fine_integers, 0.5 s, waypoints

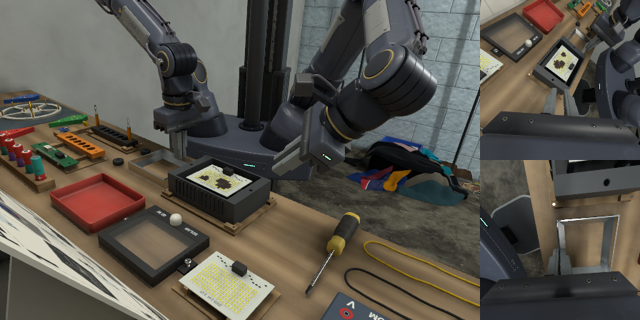R 340 -74 828, -1 -1 -100, 94 -33 -1, 2. L 479 202 921, -21 -64 -74, -92 -12 36, 14. Base. Camera 978 285 1163, -86 -27 -43, -32 94 5
33975,-7358,82824,-25602,-18184,258,182,47858,20247,92069,19214,-14863,3141,1385,0,0,0

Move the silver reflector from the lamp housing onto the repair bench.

33969,-7365,82756,-25596,-18180,252,0,48395,18412,91822,15220,-21072,4668,1085,0,-5,4
